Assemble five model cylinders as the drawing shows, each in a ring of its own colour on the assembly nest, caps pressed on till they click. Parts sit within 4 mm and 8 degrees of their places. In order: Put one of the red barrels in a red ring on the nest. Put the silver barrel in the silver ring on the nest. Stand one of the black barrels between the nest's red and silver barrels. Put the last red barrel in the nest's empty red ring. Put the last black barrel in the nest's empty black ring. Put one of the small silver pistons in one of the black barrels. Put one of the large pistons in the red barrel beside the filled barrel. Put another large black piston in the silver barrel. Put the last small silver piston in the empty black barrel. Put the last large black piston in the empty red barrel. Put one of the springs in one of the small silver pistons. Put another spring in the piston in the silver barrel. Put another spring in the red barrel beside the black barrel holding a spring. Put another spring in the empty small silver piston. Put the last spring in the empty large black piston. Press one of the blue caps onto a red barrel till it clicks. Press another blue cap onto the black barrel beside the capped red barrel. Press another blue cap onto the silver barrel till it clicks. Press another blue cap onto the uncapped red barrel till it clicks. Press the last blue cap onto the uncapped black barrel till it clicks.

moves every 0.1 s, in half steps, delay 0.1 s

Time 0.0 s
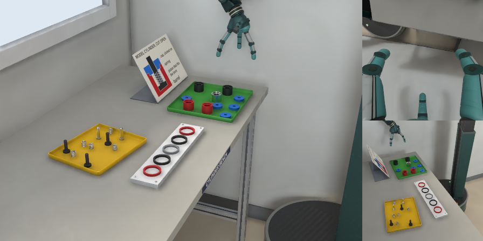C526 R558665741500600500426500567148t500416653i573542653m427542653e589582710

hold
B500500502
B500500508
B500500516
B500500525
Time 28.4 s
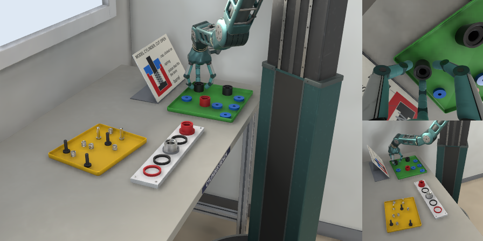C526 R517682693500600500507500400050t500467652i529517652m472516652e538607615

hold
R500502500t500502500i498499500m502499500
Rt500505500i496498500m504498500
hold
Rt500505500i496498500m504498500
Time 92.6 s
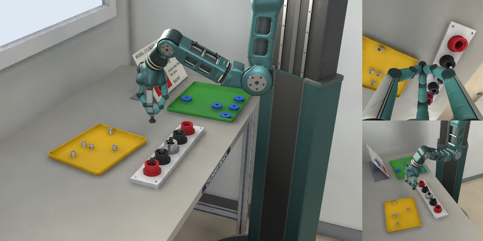C526 R480663592499600500581500441005t500489652i509505652m490506652e556627572

R593504531500512500500
R581508527499510499500
R559512520500508497500i491494495m509493495
R538514513i491494495m509493495
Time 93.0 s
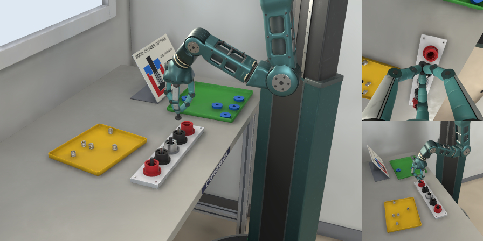C526 R499664598499600499575500434005t500489652i509505652m490506652e572625565

R518510507501502499500i491494494m509493494
Ri491494494m509493494
Ri491494494m509493494
Ri491494494m509493494
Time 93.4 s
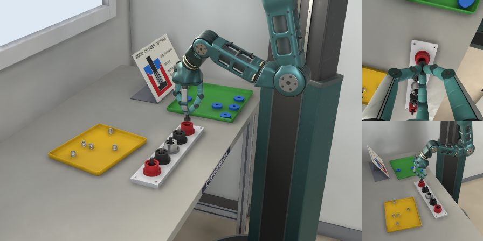C526 R504666600500600500574500432005t500489652i509505652m490506652e576623562

R500502500i491494495m509493495
R500508500i491494495m509493495
R501516501i491494495m509493495
R500524503i491493494m509493494
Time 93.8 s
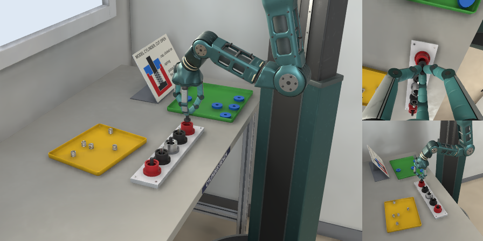C526 R504667600500600500574500432005t500489652i509505652m490506652e576623562

R499530501i491493494m509493494
R500534500i491493494m509493494
R501536499i491493494m509493494
R501524499i491493494m509493494
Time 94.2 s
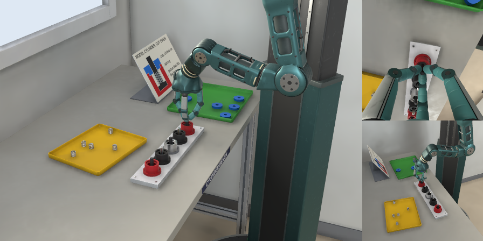C526 R504673600501600500574499433005t500489652i509505652m490506652e577623561

R500510500i491493494m509493494
Ri491493495m509493495
Ri491493495m509493495
Rt500506497i493495496m507494496
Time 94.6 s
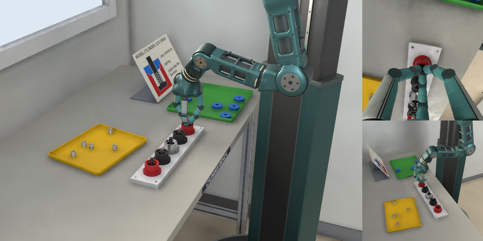C526 R504676600500600500574500433005t500489652i509505652m490506652e577623561

R500498500t500502499i498498498m502498498
R500496500t500499500i501500500m499500500
Rt500498500i501501500
Rt500498500i501501500m499501500
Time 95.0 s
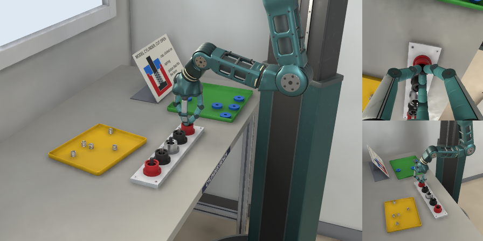C526 R505675600500600500574500432008t500488652i510506652m489506652e577623561

Rt500498500i502501500m498501500
Rt500495500i506503500m494503500
Rt500494500
Ri505503500m495503500
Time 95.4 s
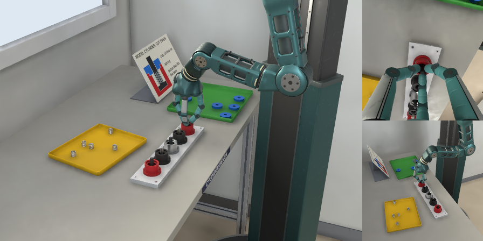C526 R504675600500600500574500432015t500484652i513508652m486508652e577623561

hold
R500494500i502501500
R500486500
R499474499
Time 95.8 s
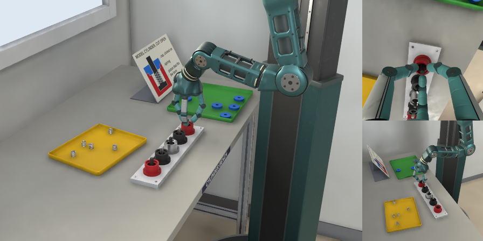C526 R504674600500600500574500432023t500480652i517510652m483510652e577623561

R494466497
R475462489
R452466478500498500500
R426480466500496500500t500499501
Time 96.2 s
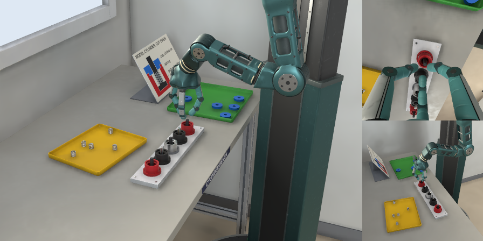C526 R501667599500600500574500433024t500480652i518510652m482510652e575624563

R411494459
R405504456500496500500
R404508455
R405514454499496501500
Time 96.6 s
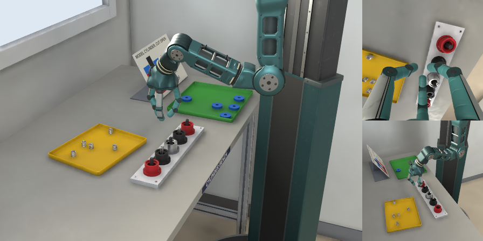C526 R483666591500600501576500435025t500479653i518510652m482510652e561627571

R407516455
R408520456500496500500
R408524456
R416526459499498501500
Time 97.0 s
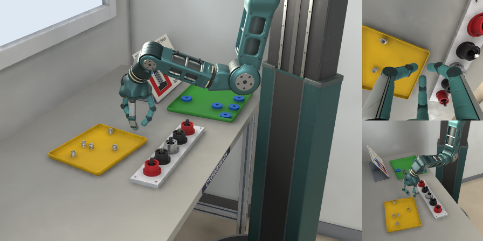C526 R463670581501600501577500437025t500479653i518510652m482510652e543627572

R429526466499498501500
R449526475
R467524485500498503500
R484516493
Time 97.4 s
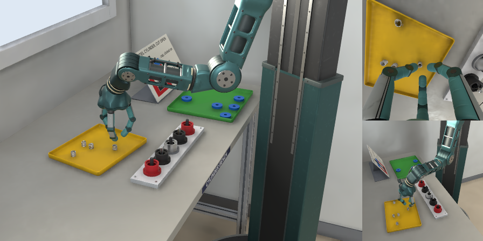C526 R450676575501600500578499437025t500479653i518510652m482510652e529624570

hold
hold
R500500500
R500502500
R500514500
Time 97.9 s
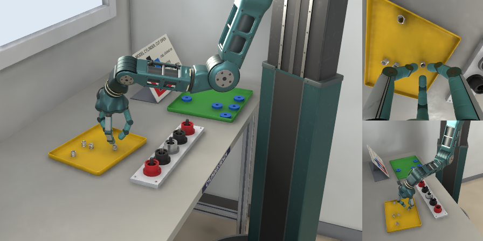C526 R448677574500600500578500438025t500479653i518510652m482510652e528623570

R500530500
R501536501
R500532500
R501520499
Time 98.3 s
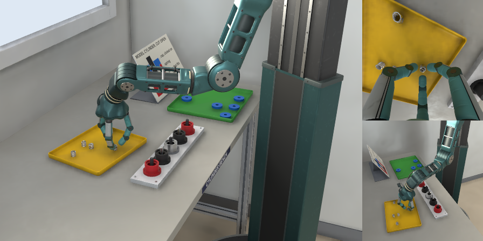C526 R448683575500600500578500438025t500479653i518510652m482510652e528623570

hold
hold
hold
Rt500505500i496498500m503498500
R499502501t500506500m504498500
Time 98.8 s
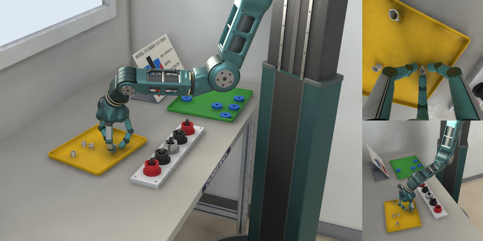C526 R448685574500600500578500438025t500479653i518510652m482510652e528623570

Rt500506500i496498500
Rt500506500i496498500m504498500
Rt500506500i496498500m504498500
Rt500506500i496498500m504498500
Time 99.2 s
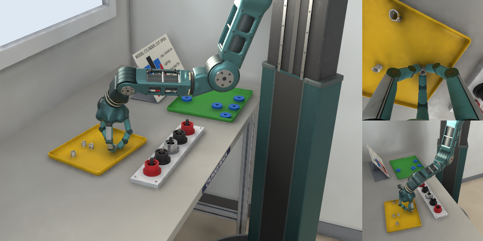C526 R448685575500600500578500438014t500486653i514508652m486508652e528623570

Rt500502499i498499499m502499499
Rt500505497i493496496m507496496
Rt500508494i489494493m511494493
Ri489494493m512493493
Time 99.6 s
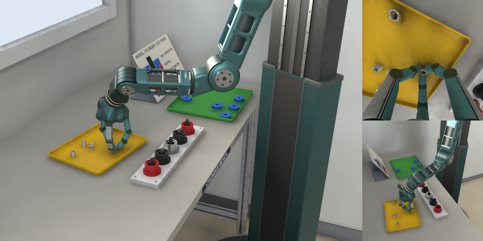C526 R448685575500600500578500438011t500488653i512507653m487508653e528623570

R500496500m511494494
R501480499t500508496i490495495
R504462499
R521456490499498499500
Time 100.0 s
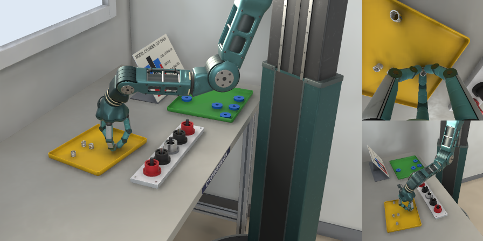C526 R448683574500600500578500438009t500489652i511507652m488507652e528623570

R541456479
R566458464500496500500
R583458456500496500500
R596462452501494499500
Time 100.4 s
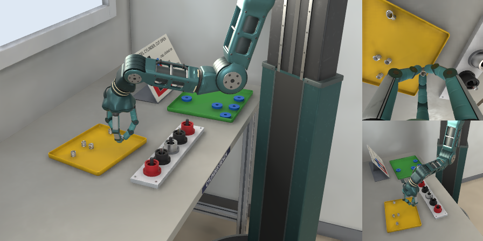C526 R456674570499600500579500439010t500489652i512507652m488507652e535625569

R597468450500494497500
R593478452
R582488457499496499500
R561500467
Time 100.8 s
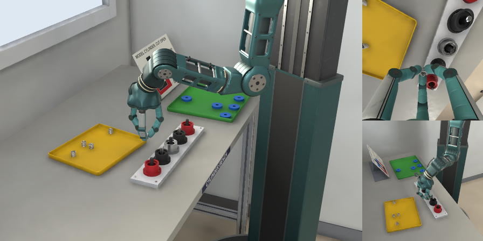C526 R476667560500600500581501442010t500489652i512507652m488507652e550627571

R542510477
R521510487500498497500
hold
hold
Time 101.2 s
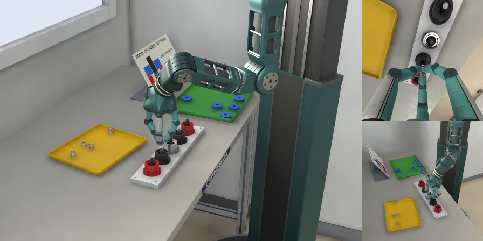C526 R485668555500600500582500443010t500489652i512507652m488507652e557627574

hold
R500508500
R500516500
R501522501
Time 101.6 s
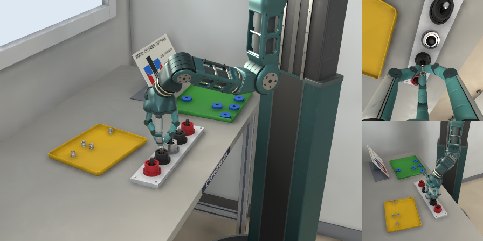C526 R485669555500600500583500444010t500489652i512507652m488507652e556627574

R501524501t500507497i489495494m512494493
R500524500i489495494
R500524500i489495495
R500516500499500501500i489495495m511494494
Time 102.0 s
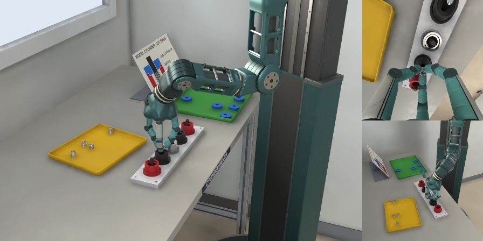C526 R485674555501600500583500444010t500489652i512507652m488507652e557627575

Ri489495495
Ri489495494
Ri489495494
Rt500506498i492496496m508495496
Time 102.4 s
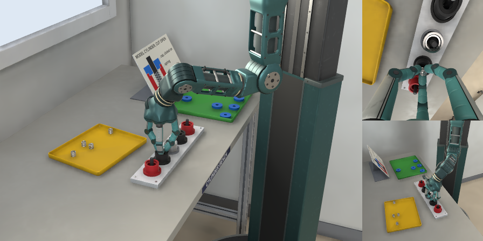C526 R485676555500600500583500444010t500489652i512507652m488507652e558627575

Rt500502499i497499499m503498499
R500498500t500499500i501500500m499500500
R500496500t500499500i501501500
Rt500498500i502501500m499501500
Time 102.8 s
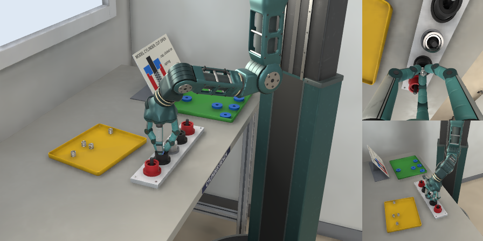C526 R485675555500600500583500444011t500488653i512507653m487508653e558627575

Rt500498500i502501500m498501500
Rt500493500i505503500m495503500
Ri504502500
Rm498501500
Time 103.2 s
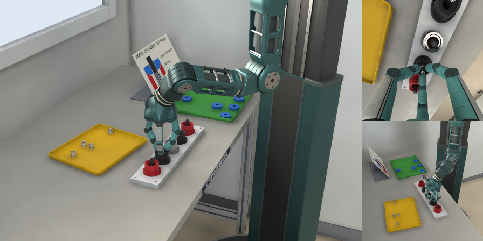C526 R485675555500600500583500444017t500485653i515508653m485509652e558627575

hold
R500494500
R500484500
R497472500
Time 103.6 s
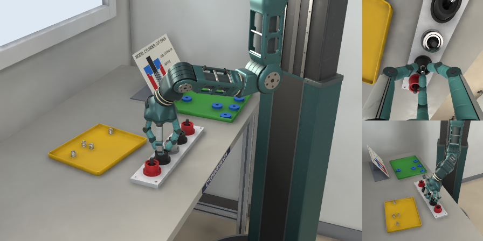C526 R485675555500600500583500444024t500480653i518510653m482510652e558627575

R493464501500504500500
R469462511500512500500
R444470523501522499500
R422484530501530499500
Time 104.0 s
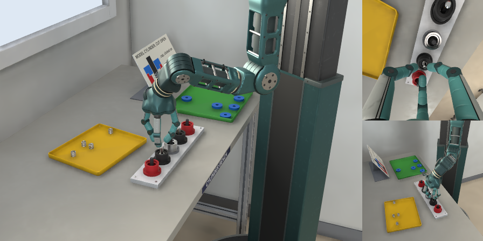C526 R483668556500600499580500441024t500480653i518510653m483510652e555627573

R411498533500534500500
R408506533500536500500
R410508534501538501500
R410512534501536501500
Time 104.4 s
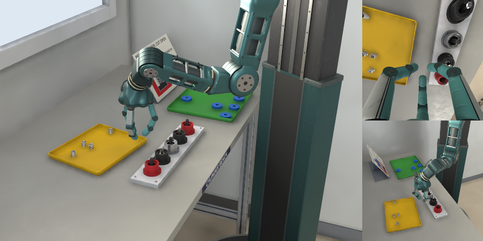C526 R465667562501600499564499424024t500480653i518510653m483510652e538626568

R408516536501536501500
R408518536501536501500
R411522533501536501500
R418526529501532501500
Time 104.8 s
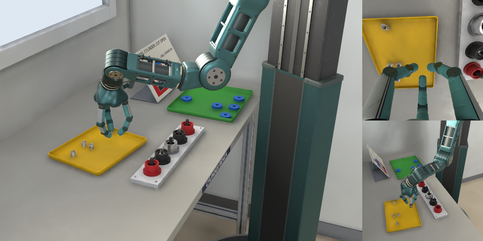C526 R446670570500600500542499409024t500480653i518510653m483510652e518619566

R429528526501528501500
R451528519500520500500
R470524513500512500500
R489514506501506501500
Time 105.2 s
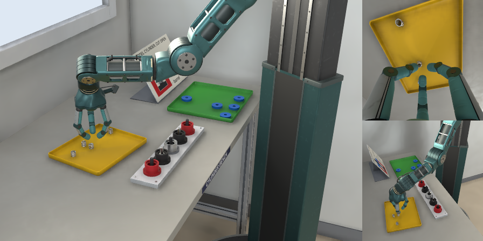C526 R431675576501600500523500403024t500480653i518510653m483510652e500609566

R496504501
hold
hold
R501518499
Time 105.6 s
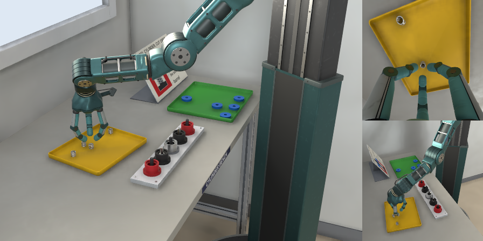C526 R430677576500600500520500402024t500480653i518510653m483510652e498607566

R500536500
R500538500
R500528500
R500516500
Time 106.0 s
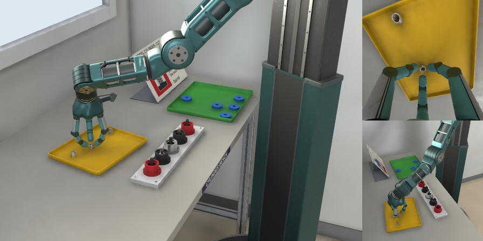C526 R430683576500600500520500402024t500480653i518510653m483510652e496605566

hold
hold
hold
Rt500504500i497498500m502499500
R500502500t500506500i495497500m504498500
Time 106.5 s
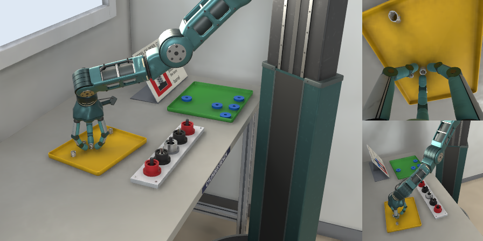C526 R430685576500600500520500402024t500480653i518510653m483510652e495604566

Rm504497500
Rt500506500i495497500m504497500
Rt500506500i495497500m505497500
Rt500506500i495497500m505497500
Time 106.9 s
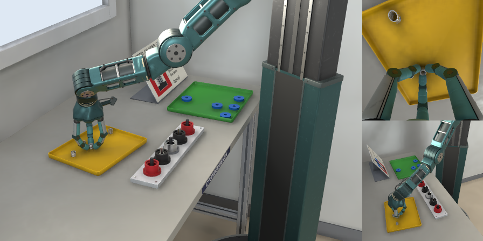C526 R430685576500600500520500402013t500486653i513507653m487508653e495604566

Rt500503498i496498498m504498498
Rt500506496i492495495m508495495
R501502499t500509494i488493492m512493492
hold
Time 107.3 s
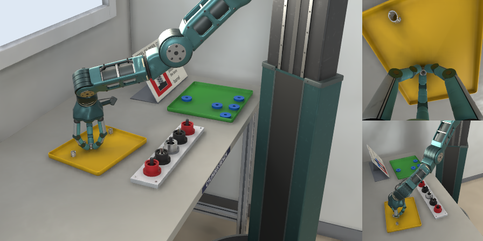C526 R430685576500600500520500402010t500488653i512507653m488507653e495604566

R500496500
R500480500t500508496m511494494
R503464500
R521456499
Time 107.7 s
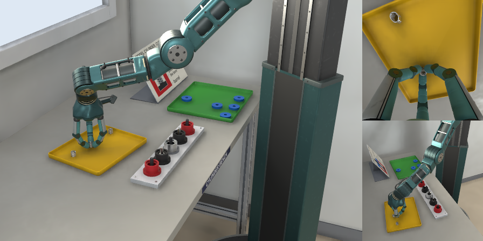C526 R430682576500600500520500402009t500488652i511506653m488507652e496605566

R545458497499498499500
R572462493499494499500
R590464491500494500500
R603470490500494500500
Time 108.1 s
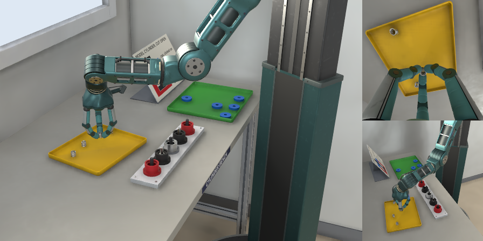C526 R440674575500600500523500403009t500488652i511506653m488507652e507614566

R609472490500492500500
R609478490500492497500
R609480490500492497500
R610484491500494497500
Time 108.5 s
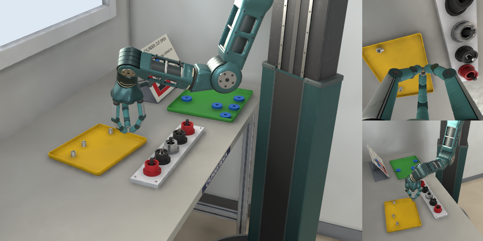C526 R462668573499600500527500404009t500488652i511506653m488507652e529623568

R610488491500494497500
R602496491500494497500
R586502493500494500500
R562510494500496500500
